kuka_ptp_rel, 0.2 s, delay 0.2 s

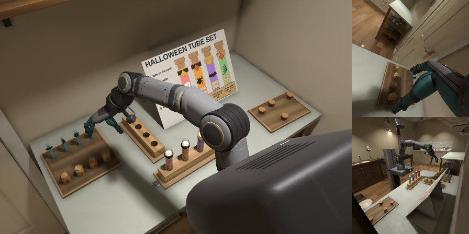R joints 17 28 31 82 19 52 -63, 546 144 228, 0 0 -100, 48 88 0, 81, tips 12 -10 103, 20 89 104, 5 90 105. Torso joints 593. Base. Camera -74 297 960, 55 -38 -74, -57 -82 0

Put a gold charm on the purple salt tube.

PTP_REL {A1 -0.97, A2 5.85, A3 -0.85, A4 -2.20, A5 -1.13, A6 -2.84, A7 -1.94}
GRIP(57.5)
SET_thumb({thumb_x 0.0, thumb_y 6.6, thumb_z -0.1})
SET_index({index_x -0.1, index_y -10.2, index_z -0.5})
SET_middle({middle_x 0.0, middle_y -6.6, middle_z 0.0})
